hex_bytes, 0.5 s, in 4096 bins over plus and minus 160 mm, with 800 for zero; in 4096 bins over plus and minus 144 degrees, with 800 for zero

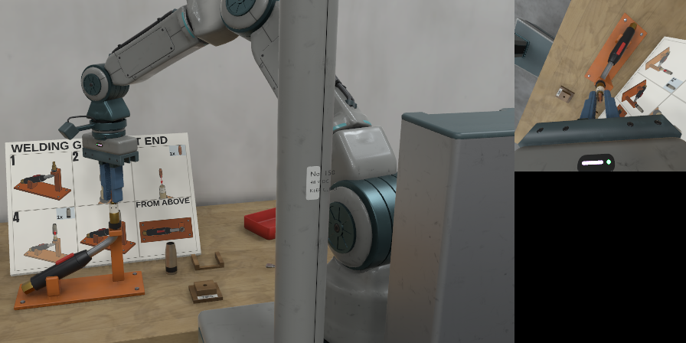R -285 367 1080, 0 100 0, -81 0 58, 15. Base. Camera 1373, 0 28 96, 100 -1 0

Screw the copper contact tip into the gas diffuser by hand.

7FF8068037FC8026BFFFF800800800
